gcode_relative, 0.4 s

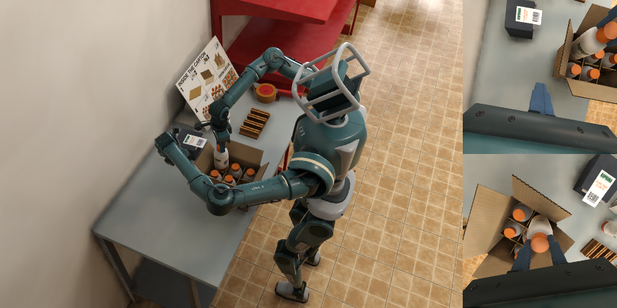R 435 93 1113, 0 0 -100, 68 -73 0, 32. L 551 229 1117, -1 -34 -94, -100 4 0, 0. Base. Camera -48 1089 2432, 25 -58 -78, -92 -39 -1

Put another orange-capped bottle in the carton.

T1 G91 G1 X-0.4 Y0.1 Z-10.6 A0.0 B0.0 C0.0 S11.4
